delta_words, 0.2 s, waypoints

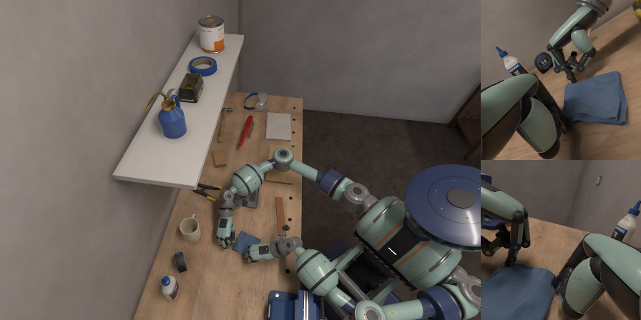R -34 1128 459, 25 90 -36, -36 -27 -90, 0, tips 21 44 80, 18 45 124, 6 44 75, -10 40 66. L 53 1131 412, -22 98 1, 97 22 4, 0, tips 21 -44 80, 17 -49 124, 6 -43 75, -10 -40 66. Camera 1144, 0 76 64, 100 0 0

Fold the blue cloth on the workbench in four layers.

R right 2 up 10 near 1 open 1t501501500i499502501m500500500r500500500 L down 8 near 1 tipright 1t500500500i500498501m500500499r500500500
